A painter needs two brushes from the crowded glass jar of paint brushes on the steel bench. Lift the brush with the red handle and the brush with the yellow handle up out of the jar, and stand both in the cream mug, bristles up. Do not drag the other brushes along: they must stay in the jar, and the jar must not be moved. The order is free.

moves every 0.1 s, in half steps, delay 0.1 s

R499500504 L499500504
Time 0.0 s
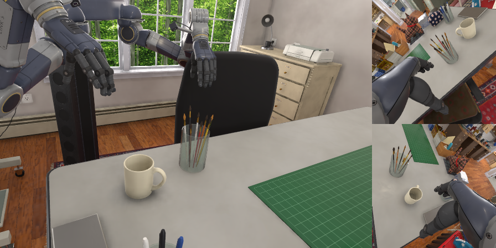C527 R444547381500600500596500470096t515488623i521606624m504606625r487607622l472604602e381562391 L512563466498600497473502596096t515512623i521394624m504394625r487393622l472396602e503560555

Rm500498500
Ri498500500m500481499r500489501l500498501
Ri496500500m500456485r500458494l502476507
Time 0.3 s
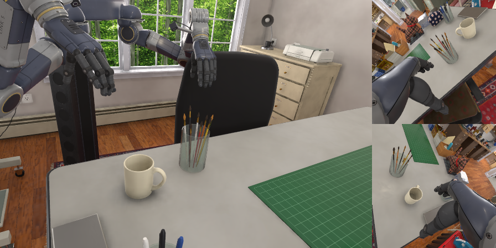C527 R444547381499600500596501470096t515488623i521606624m504601625r487604622l472604603e381562391 L512563467498600497473502596096t515512623i521394624m504394625r487393622l472396602e503560555

Ri495500500m502445462r502437467l506446496 L498500501
Rm502459456r503450448l507439468
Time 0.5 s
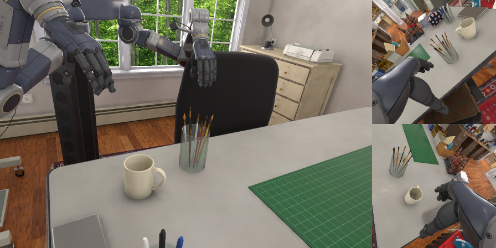C527 R444547381499600500596501470080t515488623i517606624m504561609r488562613l474577609e381562391 L512563467498600497473502596096t515512623i521394624m504394625r487393622l472396602e503560555

Ri498500500m502483469r502477457l505462455
Rl501489465
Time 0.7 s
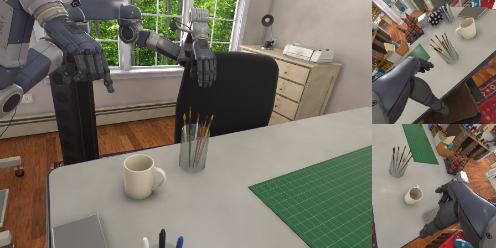C527 R444547381500600500596501470071t515488623i516604624m506544581r490540575l479538577e381562391 L512563466498600497473502596096t515512623i521394624m504394625r487393622l472396602e503560554

Rm500499494l500500486
Rt500501500i500499500m500500496r500501495l500501494
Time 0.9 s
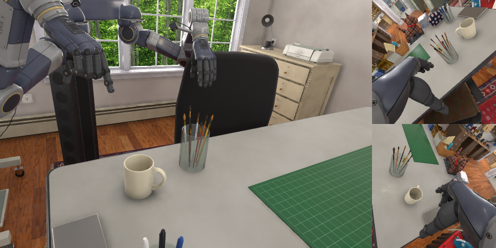C527 R444547381500600500596501470072t515488623i515605624m506544578r490539571l478538563e381562391 L512563466498600497473502596096t515512623i521394624m504394625r487393622l472396602e503560554

R503500503500502498500t500509501i500491501
R511502505503506497500t500513501i500489501e496498501
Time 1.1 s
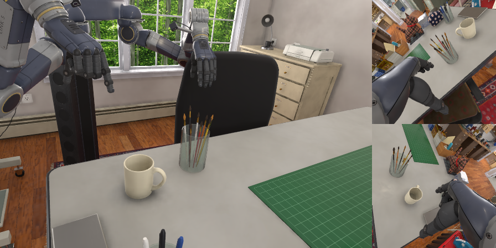C527 R445547381500600500595500470067t515491624i516602625m506544575r490540567l478539561e382562391 L512563466498600497473502596096t515512623i521394624m504394625r487393622l472396602e503560554

R523506507507512496500t500515501i500485501e492494500
R533508510512516493500t500513500i500486500e492494500
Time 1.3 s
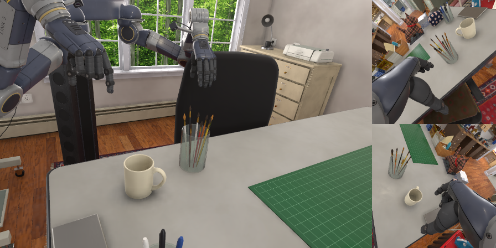C527 R447548382502600503594499466053t515501624i516593625m506544575r490540566l478539560e381562391 L512563466498600497473502596096t515512623i521394624m504394625r487393622l472396602e503560555

R539510511512518491500t500513500i500487500e487494501
R540512511512520491500t500514500i500488500e498498500
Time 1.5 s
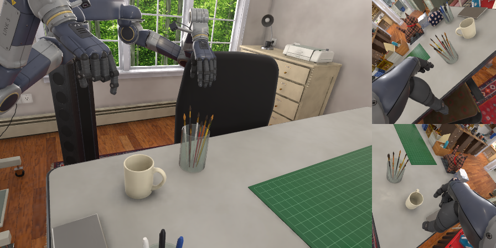C527 R452549383505600508591498459040t515508624i516583625m506544575r490540566l478539560e379561391 L512563466498600497473502596096t515512623i521394624m504394625r487393622l472396602e503560554

R540512511514520491500t500513500i500488500e513508499
R542512512515520489500t500510500i500488500e521512499
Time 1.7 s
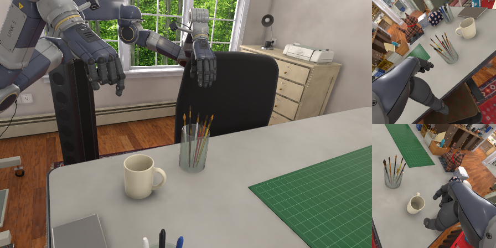C527 R457550384509599513588498452028t515517624i516576625m506544575r490540566l478539560e381561391 L512563466498600497473502596096t515512623i521394624m504394625r487393622l472396602e503560554

R542510512513520489500t500509500i500488500
R540512513512520491500t500509500i500489500
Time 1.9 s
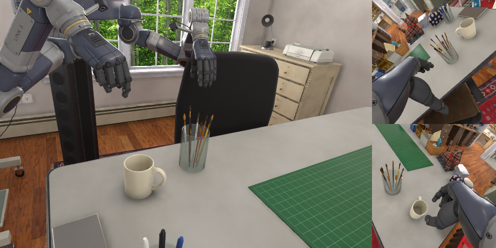C527 R462552385514598517584497446019t515522624i516569625m506544575r490540566l478539560e383563391 L512563466498600497473502596096t515512623i521394624m504394625r487393622l472396602e503560554

R540512513514520491500t500510500i499495500
R542512514514520491500t500504500i500496500
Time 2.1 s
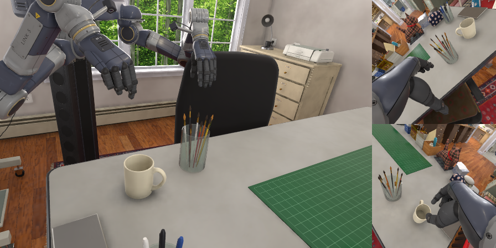C527 R466553386519596521579498439010t515528625i516563625m506544575r490540566l478539560e385565391 L512563466498600497473502596096t515512623i521394624m504394625r487393622l472396602e504560554

R546512513512520491500t500504500
R550514514512520491500t500502499i501495499m500500499l501500499
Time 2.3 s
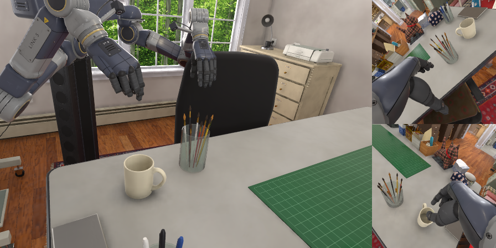C527 R472554388524594524574498433008t515530625i516562626m506544575r490540566l478539560e389566391 L512563466498600497473502596096t515512623i521394624m504394625r487393622l472396602e504560554

R552516516512520491500t501510497i502489497m500500497r500500497l501500497
R550516516512520491500t500501500i499500500m500499500r500500499l501500500
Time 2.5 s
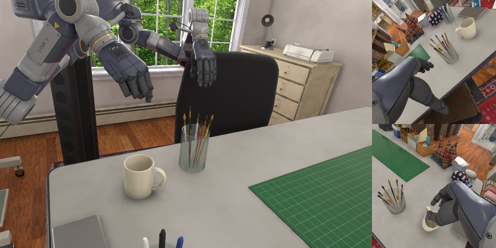C527 R478556389529592527569499428002t516533623i516557624m506544573r490540566l479539559e392568391 L512563466498600497473502596096t515512623i521394624m504394625r487393622l472396602e504560554

R548516515512520491500i499504501m500500501l500500501e526512502
R546516515514520491500r500500501
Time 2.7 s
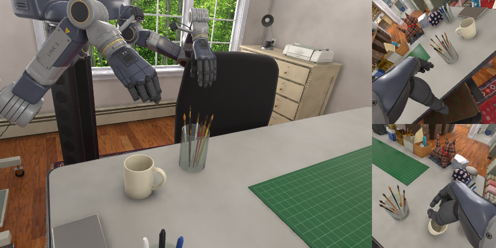C527 R484558391534589529563501423002t515534624i516559625m506543574r490540565l479539559e395569391 L512563466498600497473502596096t515512623i521394624m504394625r487393622l472396602e504560554

R544516514514520491500r500500501
R542518514512520491500
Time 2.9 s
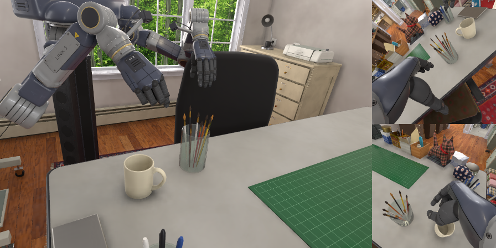C527 R489559392539586531557504418005t515532624i516561625m506544575r490540566l479539560e398571392 L512563466498600497473502596096t515512623i521394624m504394625r487393622l472396602e504560554

R538516513512520491500
R536516512512520491500
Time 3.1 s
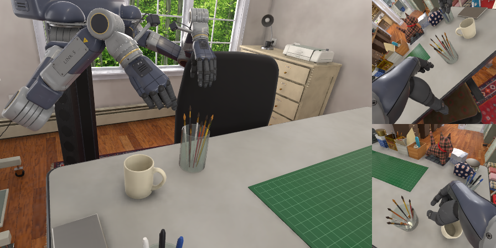C527 R494561393545583532551506414005t515532624i516561625m506544575r490540566l479539560e401573393 L512563466498600497473502596096t515512623i521394624m504394625r487393622l472396602e504560554

R538518513512518491500
R538520513512518493500
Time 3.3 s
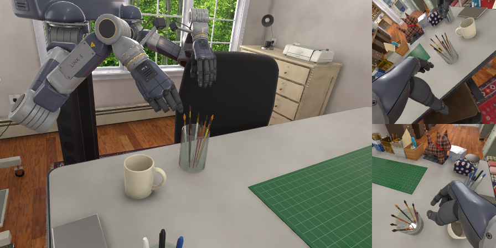C527 R498563394550580533545509411005t515532624i516561625m506544575r490540566l479539560e404575394 L512563466498600497473502596096t515512623i521394624m504394625r487393622l472396602e504560554

R540522513510516492500
R542526514510514494500
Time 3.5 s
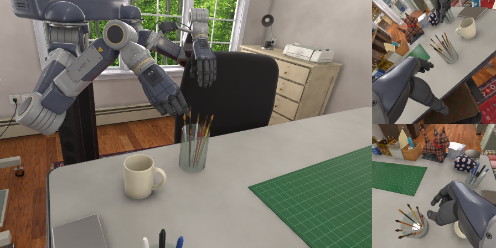C527 R503565395554577533540511409005t515532624i516561625m506544575r490540566l479539560e407577395 L512563466498600497473502596096t515512623i521394624m504394625r487393622l472396602e504560554

R536524512507512496500
R526518510505508495500
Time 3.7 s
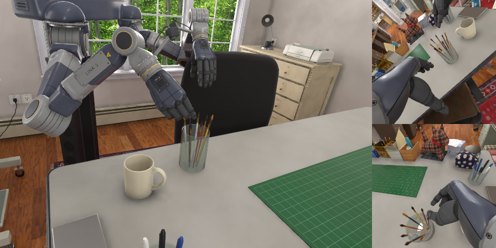C527 R507568397557575533536513408005t515532624i516561625m506544575r490540566l479539560e410579397 L512563466498600497473502596096t515512623i521394624m504394625r487393622l472396602e504560554

R513512507
R503504503
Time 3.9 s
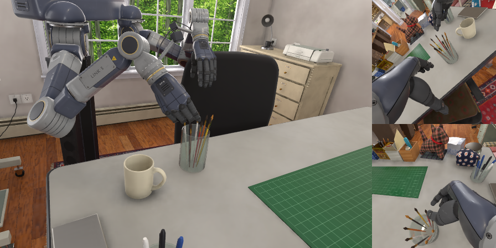C527 R509569397558574533535514407005t515532624i516561625m506544575r490540566l479539560e411580397 L512563466498600497473502596096t515512623i521394624m504394625r487393622l472396602e504560554

R500500502500502500500
hold
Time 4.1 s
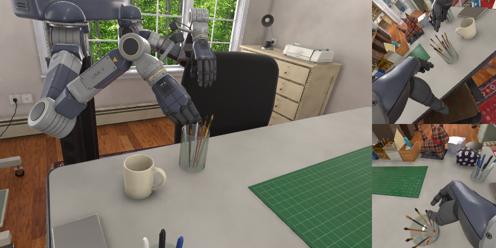C527 R510569397558574533534514407005t515532624i516561625m506544575r490540566l479539560e411580397 L512563466498600497473502596096t515512623i521394624m504394625r487393622l472396602e504560554

hold
R499502504
R501504504
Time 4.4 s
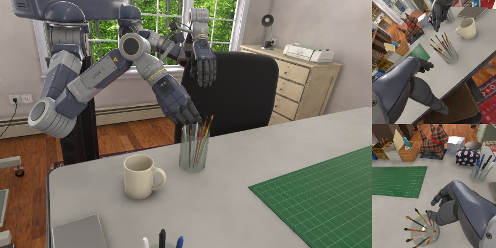C527 R510570397558574533534514407005t515532624i516561625m506544575r490540566l479539560e411580398 L512563466498600497473502596096t515512623i521394624m504394625r487393622l472396602e504560554

R503510507
R504518511
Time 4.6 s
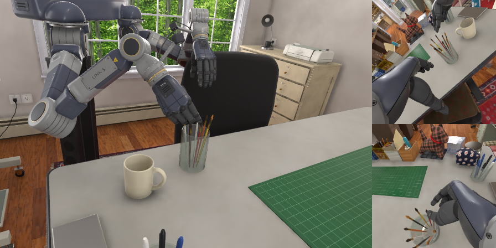C527 R510570397558574533534514407005t515532624i516561625m506544575r490540566l479539560e411580398 L512563466498600497473502596096t515512623i521394624m504394625r487393622l472396602e504560554

R507524512501500502500
R507526512
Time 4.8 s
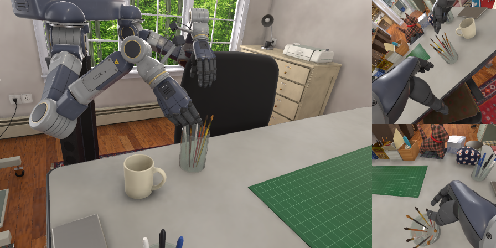C527 R511573398558574533534514407005t515532624i516561625m506544575r490540566l479539560e412582399 L512563466498600497473502596096t515512623i521394624m504394625r487393622l472396602e504560554

R508526510500500500500
R508526510
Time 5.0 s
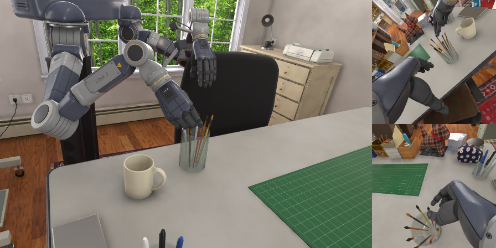C527 R512576399557575533534515407005t515532624i516561625m506544575r490540566l479539560e412583400 L512563466498600497473502596096t515512623i521394624m504394625r487393622l472396602e504560554

R506520508
R504512507
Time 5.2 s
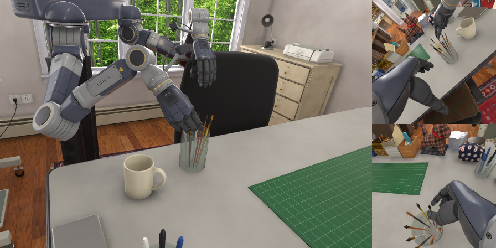C527 R513578400558575533534515407005t515532624i516561625m506544575r490540566l479539560e412585401 L512563466498600497473502596096t515512623i521394624m504394625r487393622l472396602e504560554

R501506504
hold
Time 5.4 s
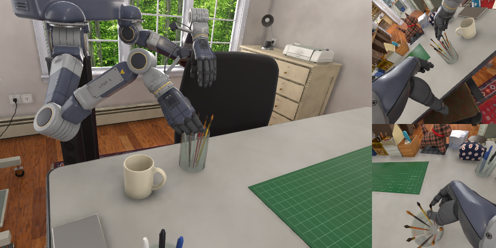C527 R513579401558575533534515407005t515532624i516561625m506544575r490540566l479539560e412585402 L512563466498600497473502596096t515512623i521394624m504394625r487393622l472396602e504560554

hold
hold
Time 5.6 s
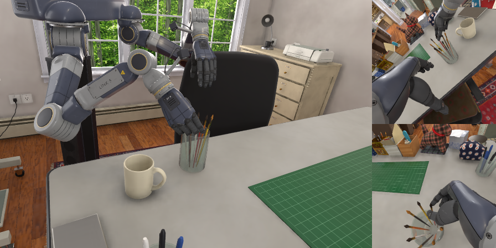C527 R513580401558575533534515407005t515532624i516561625m506544575r490540566l479539560e412585402 L512563466498600497473502596096t515512623i521394624m504394625r487393622l472396602e504560554

hold
R499500504
R497500505
hold
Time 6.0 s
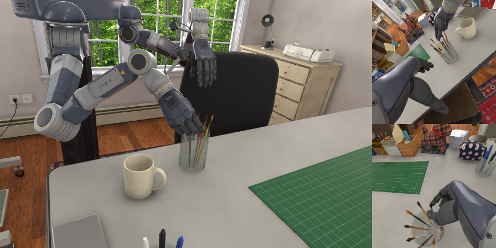C527 R513580401558575533534515407005t515532624i516561625m506544575r490540566l479539560e412586402 L512563466498600497473502596096t515512623i521394624m504394625r487393622l472396602e504560554

hold
hold
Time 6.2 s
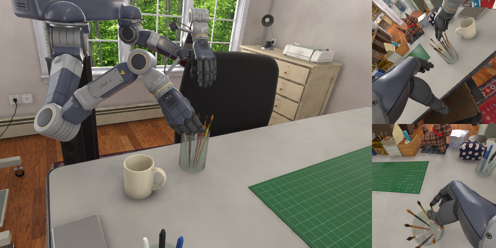C527 R513580401558575533534515407005t515532624i516561625m506544575r490540566l479539560e411586402 L512563466498600497473502596096t515512623i521394624m504394625r487393622l472396602e504560554

hold
Rt500504500i500496500
Rt500505500
Rt500502500i500498500
